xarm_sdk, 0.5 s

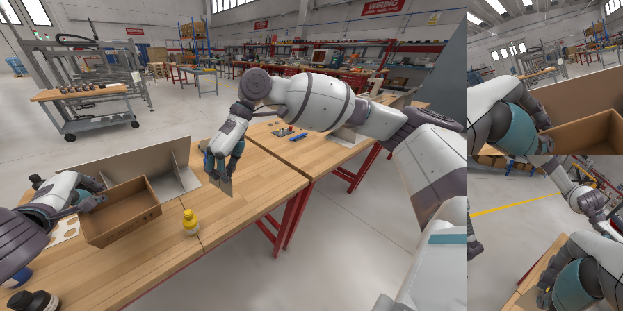R 505 -224 1106, 1 5 -100, -20 98 5, 0, tips 21 49 153, 30 66 154, 6 68 154. L 679 98 1061, 46 -28 -84, -89 -14 -44, 0, tips 22 -49 153, 31 -67 154, 6 -68 154. Base. Head -34 34. Camera 208 -50 1411, 68 -46 -57, -56 -83 0
right.set_servo_cartesian([504.7, -224.0, 1106.3, 177.3, 1.4, -168.3])
right.set_gripper_position(0)
right.move_thumb(21.3, 48.7, 152.6)
right.move_index(30.2, 66.3, 154.4)
right.move_middle(6.2, 67.8, 154.3)
left.set_servo_cartesian([679.0, 98.1, 1061.0, -152.6, -18.0, -90.0])
left.set_gripper_position(0)
left.move_thumb(21.8, -48.9, 152.6)
left.move_index(30.7, -66.8, 154.0)
left.move_middle(6.1, -67.6, 153.8)
base.move(0.0, 0.0, 0.0)
head.move(-34.3, 34.5)

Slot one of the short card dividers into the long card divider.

right.set_servo_cartesian([504.7, -224.1, 1106.1, 177.3, 1.4, -168.3])
right.move_thumb(23.3, 61.7, 148.5)
right.move_index(29.1, 55.6, 150.0)
right.move_middle(6.4, 62.8, 152.2)
left.set_servo_cartesian([685.7, 116.0, 1021.8, -160.0, -19.0, -85.5])
left.move_thumb(25.5, -74.3, 142.3)
left.move_index(28.9, -49.9, 146.3)
left.move_middle(6.6, -57.1, 148.2)
base.move(0.1, 0.0, 0.0)
